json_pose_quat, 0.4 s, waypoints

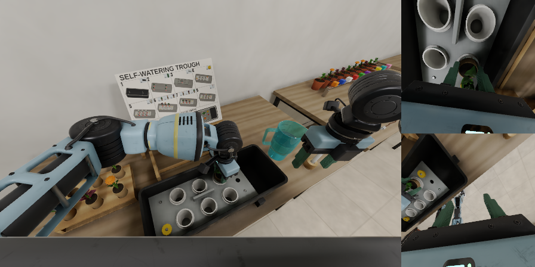R 350 -303 1073, 1 0 -100, 0 -100 0, 69. L 400 -74 915, 0 0 -100, 91 42 0, 40. Base. Head 0 46. Camera 130 0 1415, 70 0 -72, 0 -100 0
{"right": {"position": [0.350, -0.303, 1.073], "rotation": [0.001, -1.000, 0.001, -0.003], "gripper": 0.069}, "left": {"position": [0.400, -0.074, 0.915], "rotation": [0.001, 0.539, 0.843, 0.000], "gripper": 0.040}, "base": [0.000, 0.000, 0.000], "head": [-0.001, 0.799]}

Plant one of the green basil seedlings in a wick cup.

{"left": {"gripper": 0.055}}
